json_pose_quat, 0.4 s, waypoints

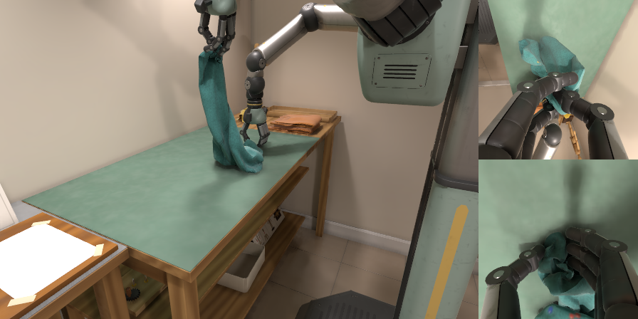R 529 -188 839, 0 0 -100, -100 -1 0, 28, tips 0 -27 145, 23 19 147, 0 19 147, -23 19 147. L 486 133 1203, 26 -25 -93, 97 7 25, 0, tips 0 1 139, 23 14 139, 0 -15 150, -23 9 141. Base. Camera 34 819 1207, 46 -81 -36, -87 -49 -1
{"right": {"position": [0.529, -0.188, 0.839], "rotation": [0.000, 0.709, -0.705, 0.000], "gripper": 0.028, "thumb": [0.000, -0.027, 0.145], "index": [0.023, 0.019, 0.147], "middle": [0.000, 0.019, 0.147], "ring": [-0.023, 0.019, 0.147]}, "left": {"position": [0.486, 0.133, 1.203], "rotation": [0.184, 0.682, 0.708, -0.001], "gripper": 0.000, "thumb": [0.000, 0.001, 0.139], "index": [0.023, 0.014, 0.139], "middle": [0.000, -0.015, 0.150], "ring": [-0.023, 0.009, 0.141]}, "base": [0.000, 0.000, 0.000]}

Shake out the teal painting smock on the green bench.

{"right": {"rotation": [0.000, 0.706, -0.708, -0.004], "gripper": 0.010, "thumb": [0.000, -0.017, 0.145], "index": [0.023, 0.009, 0.147], "middle": [0.000, 0.009, 0.147], "ring": [-0.023, 0.010, 0.147]}, "left": {"position": [0.486, 0.132, 1.204], "rotation": [0.182, 0.682, 0.708, 0.001], "thumb": [0.000, -0.015, 0.129], "index": [0.023, 0.015, 0.139], "middle": [0.000, 0.010, 0.138], "ring": [-0.023, 0.010, 0.140]}, "base": [0.000, -0.001, 0.000]}
